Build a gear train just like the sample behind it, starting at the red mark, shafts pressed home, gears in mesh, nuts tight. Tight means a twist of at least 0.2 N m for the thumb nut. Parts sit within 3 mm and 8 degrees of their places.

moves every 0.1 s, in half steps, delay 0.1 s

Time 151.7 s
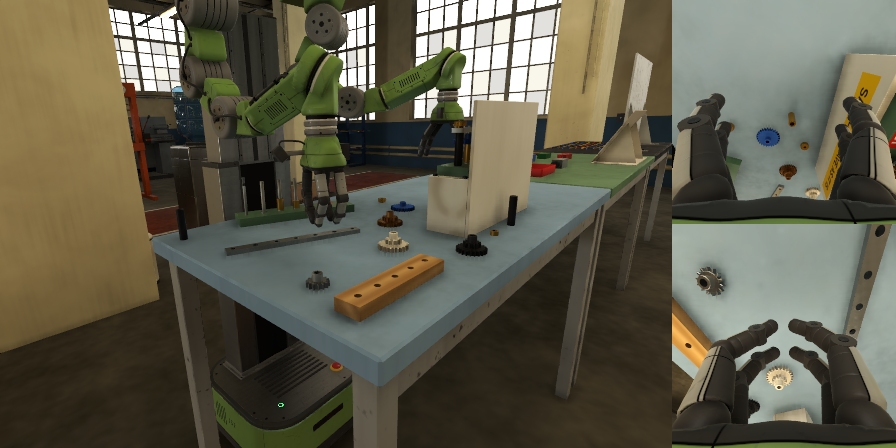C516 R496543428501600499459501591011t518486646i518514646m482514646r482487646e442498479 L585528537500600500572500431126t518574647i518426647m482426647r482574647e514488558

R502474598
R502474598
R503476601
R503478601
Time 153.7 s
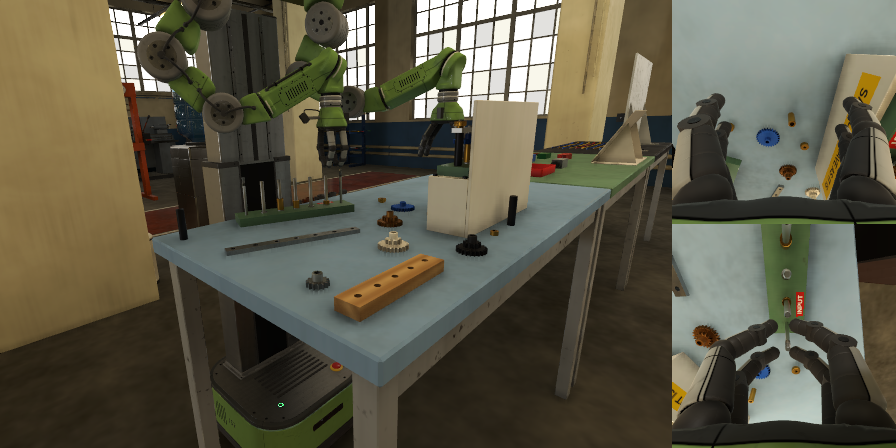C516 R499529516500600500459500591012t518486646i518514647m482514646r482487646e431495493 L585528537500600500572500431126t518574647i518426647m482426647r482574647e514487558

hold
Re490460497
Re490460497
Re491460496
Re491460496
Re491460496
hold
R496500499
Re488460496
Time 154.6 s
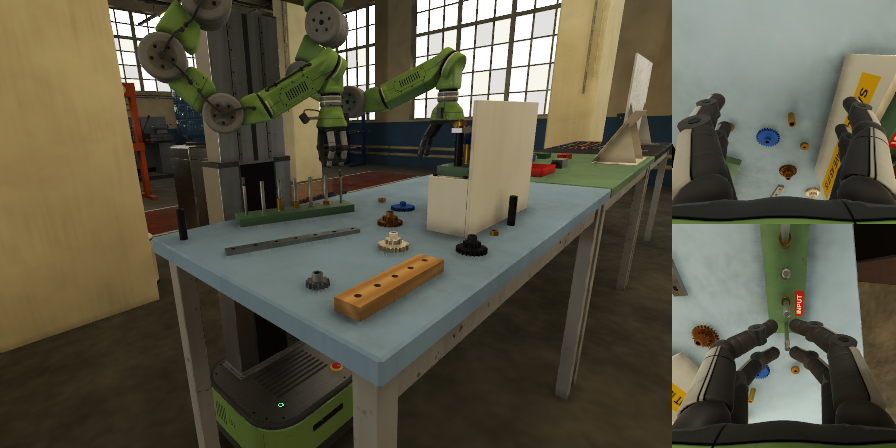C516 R499529516500600500459500591012t518486646i518514647m482514646r482487646e430495493 L585528537500600500572500431126t518574647i518426647m482426647r482574647e514487558

hold
Re491460496
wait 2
R497500488t500499500i500501500m500501500r500498500
R498498472t500498500i500502500m500502500e488486496 Le500502500
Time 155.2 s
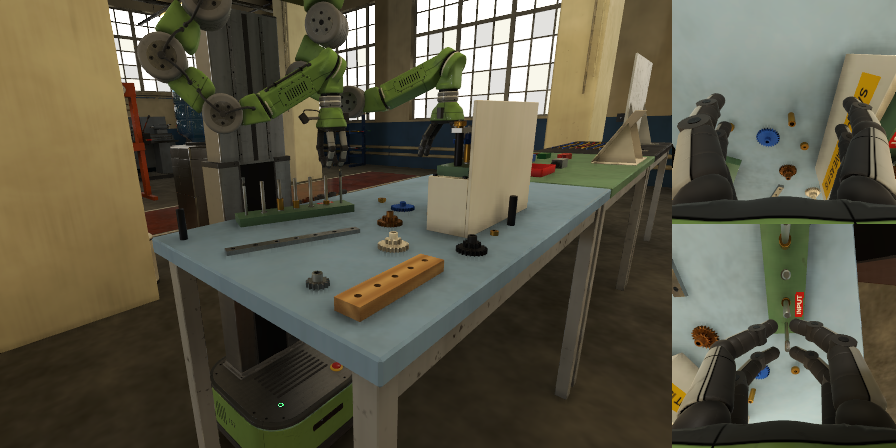C516 R499529514500600500459500591013t518486646i518514647m482514646r482486646e430495493 L585528537500600500572500431126t518574647i518426647m482426647r482574647e514487558

R497498453r500498500
R496500438t500498500i500502500m500502500r500498500
R496500420
R499498407t500498500i500502500m500502500r500497500
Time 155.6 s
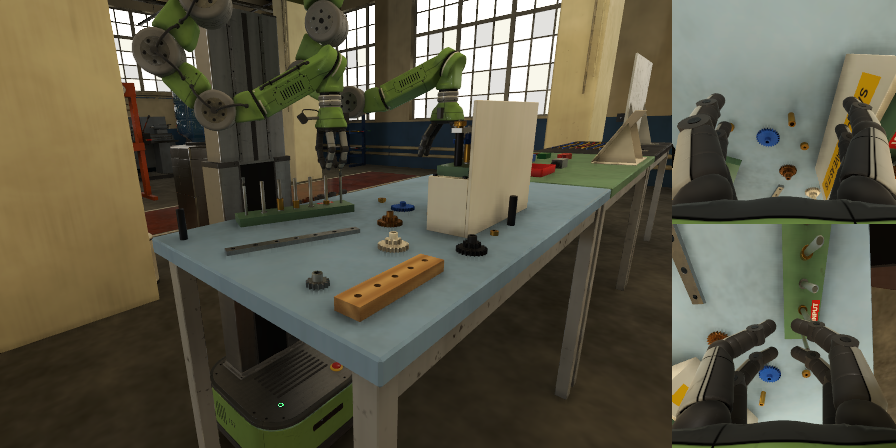C516 R499529501500600501459499591016t518484646i518516647m482516646r482484646e426493492 L585528537500600500572500431126t518574647i518426647m482426647r482574647e514488558

R498502402
R497504399t500498500i500502500m500503500
R496510400i500502500
R496518400t500498500i500502500r500498500
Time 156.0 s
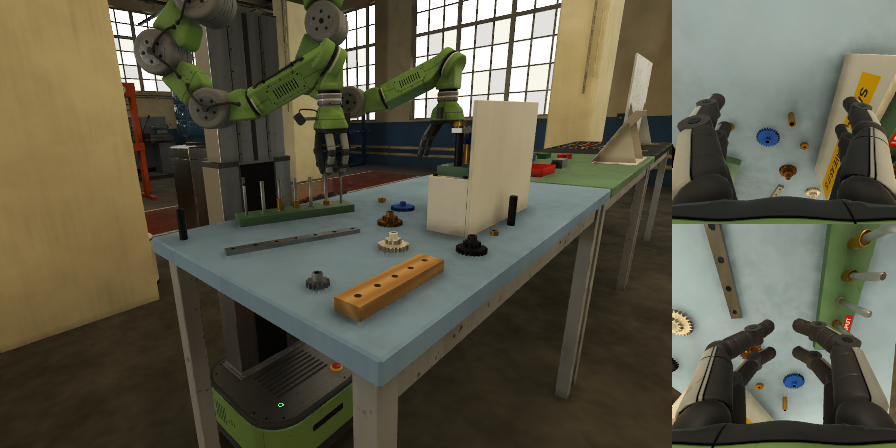C516 R499531477500600502459499591021t518482646i518518647m482519646r482482646e426492493 L585528537500600500572500431126t518574647i518426647m482426647r482574647e514488558

R496520400i500502500
R497520403497500500500t500498500i500502500m500502500r500498500
R498520402r500498500
R497522399
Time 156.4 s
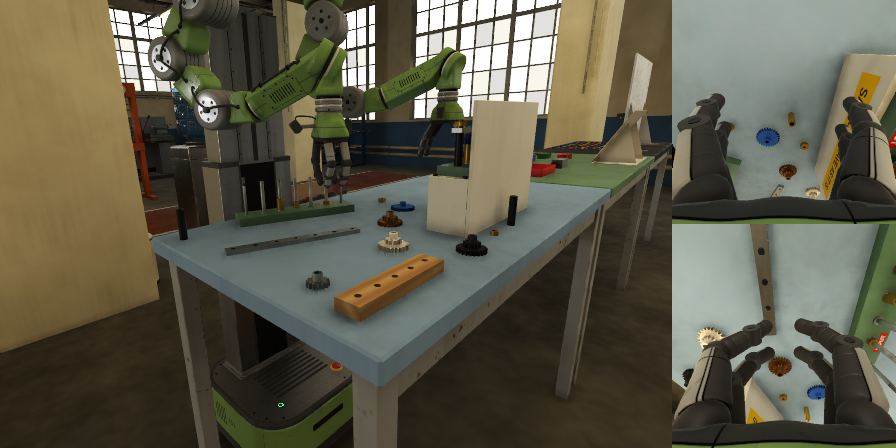C516 R499535459500600501459499591024t518480646i518520647m482520646r482480646e432493491 L585528537500600500572500431126t518574647i518426647m482426647r482574647e514488558

R496522400
R496520400
R496518400
R496520400
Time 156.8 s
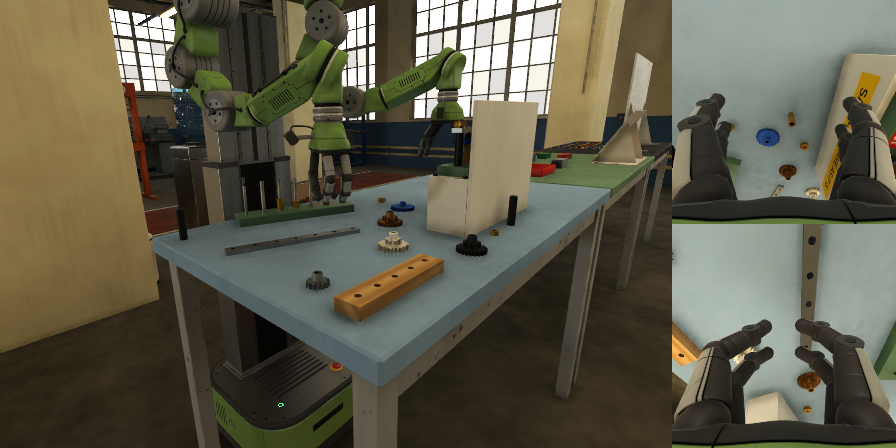C516 R498540434500600501459499591025t518479646i518521647m482521646r482479646e439494484 L585528537500600500572500431126t518574647i518426647m482426647r482574647e514488558

R498520402
R498520402
R498520402
R499520400
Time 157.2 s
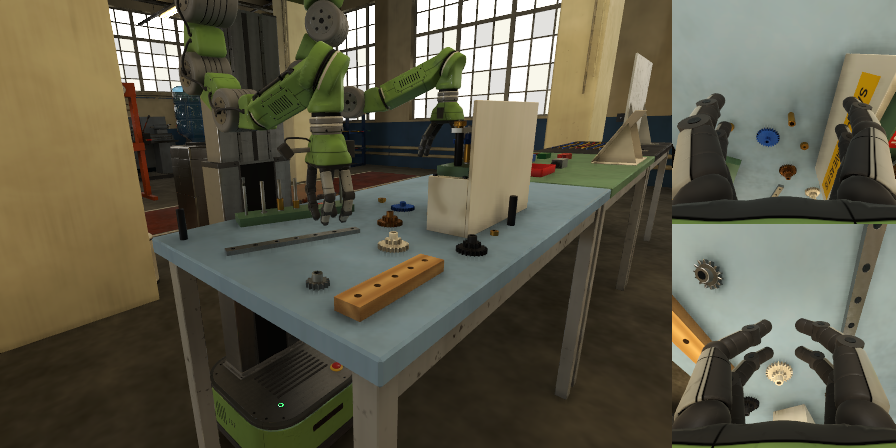C516 R498545413499600502459498591025t518479646i518521647m482521646r482479646e447493472 L585528537500600500572500431126t518574647i518426647m482426647r482574647e514488558

R499520400
R498520404
R497528423
R499536444
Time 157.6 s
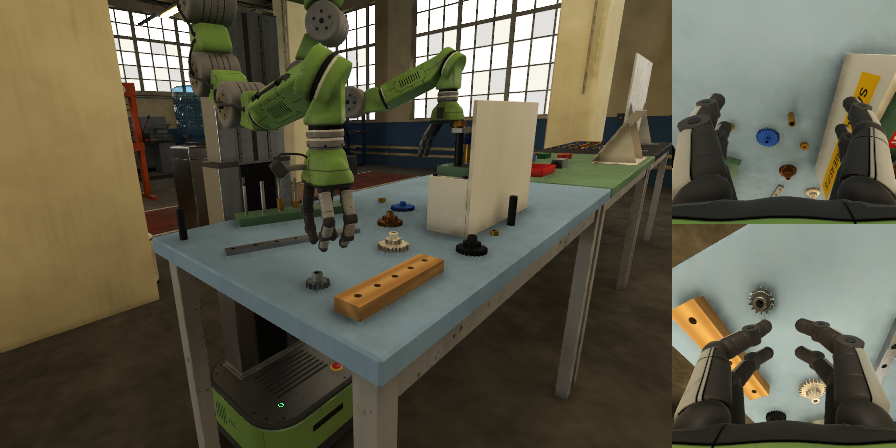C516 R497552394499600502459498591025t518479646i518521647m482521646r482479646e453491458 L585528537500600500572500431126t518574647i518426647m482426647r482574647e514488558

R499536467
R499526484
R499514494
hold
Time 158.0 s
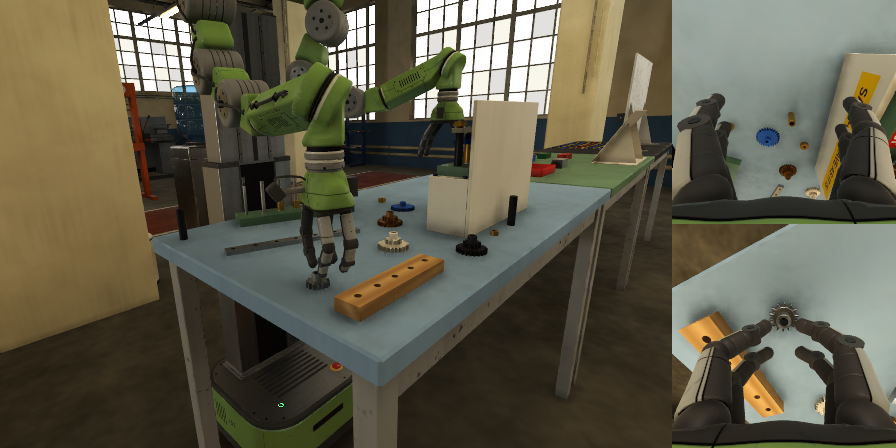C516 R498556390500600501459499591025t518479646i518521647m482521646r482479646e454491454 L585528537500600500572500431126t518574647i518426647m482426647r482574647e514488558

hold
hold
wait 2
R500498503
hold
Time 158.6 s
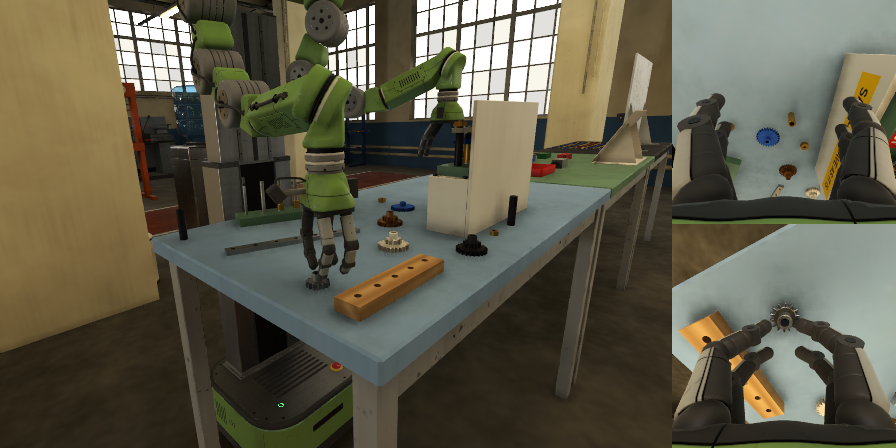C516 R498556391500600500459500591025t518479646i518521647m482521646r482479646e454491455 L585528537500600500572500431126t518574647i518426647m482426647r482574647e514487558

hold
hold
R498504503e500514500
R498510503
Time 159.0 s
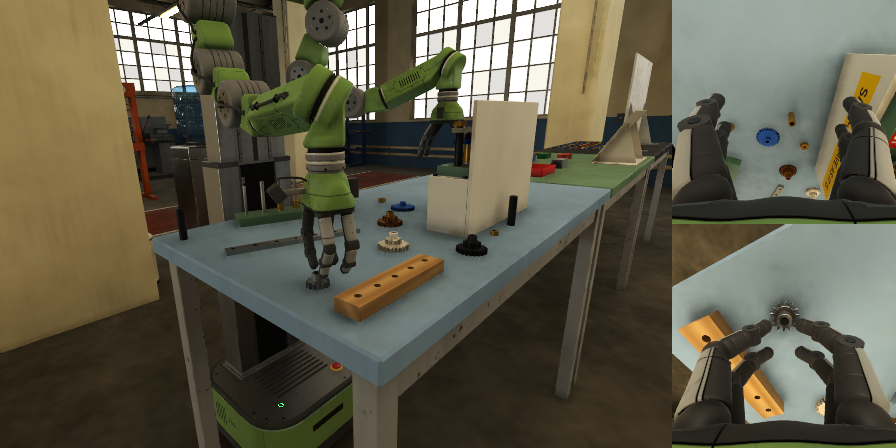C516 R498557391500600500459500591025t518479646i518521647m482521646r482479646e454492455 L585528537500600500572500431126t518574647i518426647m482426647r482574647e514488558

R498512503
R498508503
R498506503
hold
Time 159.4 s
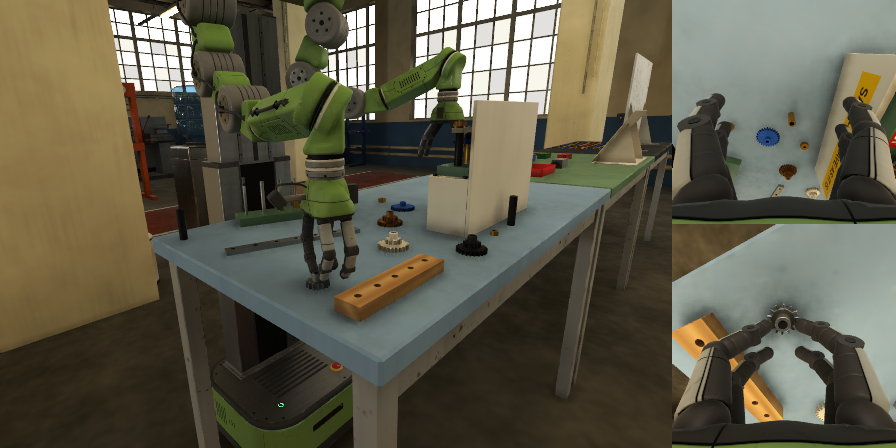C516 R498559391500600500459500591025t518479646i518521647m482521646r482479646e454494455 L585528537500600500572500431126t518574647i518426647m482426647r482574647e514488558

hold
R496500499
hold
R496500499
Rt500502500i500497500m500498500r500502500
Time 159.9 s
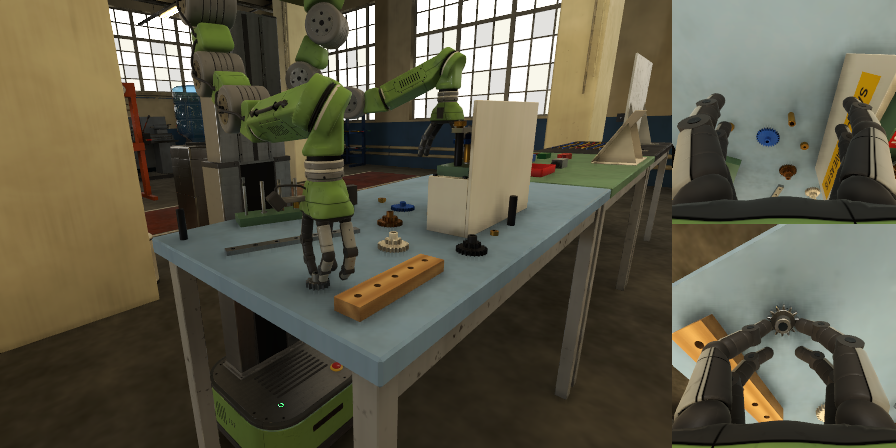C516 R497559391500600500459500591025t518479646i518521647m482521646r482479646e454494455 L585528537500600500572500431126t518574647i518426647m482426647r482574647e514488558

Rt500505500i500494500m500495500r500504500
hold
Rt500504500i500494499m500495500r500504500
Rt500499500i500499499m500496500r500505500
